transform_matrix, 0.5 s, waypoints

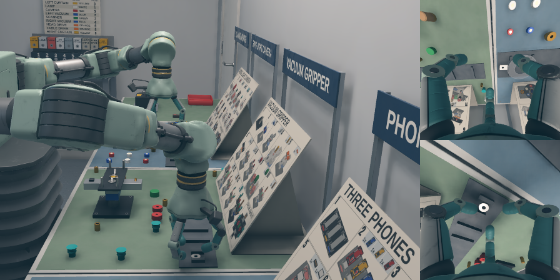R 542 -214 18, 0 0 -100, -100 0 0, 48, tips 0 -32 133, 28 16 133, -27 16 132. L 467 325 149, 0 0 -100, -44 90 0, 91, tips 0 54 147, 46 -26 147, -46 -26 147. Base. Camera 504 -1087 523, 8 96 -28, 100 -7 4
right matrix: 0.000 -1.000 -0.001 0.542 -1.000 0.000 -0.002 -0.214 0.002 0.001 -1.000 0.018; gripper: 0.048; thumb: 0.000 -0.032 0.133; index: 0.028 0.016 0.133; middle: -0.027 0.016 0.132
left matrix: -0.900 -0.436 -0.002 0.467 -0.436 0.900 -0.001 0.325 0.002 0.000 -1.000 0.149; gripper: 0.091; thumb: 0.000 0.054 0.147; index: 0.046 -0.026 0.147; middle: -0.046 -0.026 0.147
base: 0.000 0.000 0.000

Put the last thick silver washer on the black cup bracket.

right matrix: -0.008 -1.000 -0.002 0.542 -1.000 0.008 -0.002 -0.213 0.002 0.002 -1.000 -0.001
left matrix: -0.900 -0.436 -0.002 0.467 -0.436 0.900 -0.002 0.325 0.002 -0.001 -1.000 0.149; gripper: 0.092; index: 0.047 -0.027 0.147; middle: -0.047 -0.026 0.147
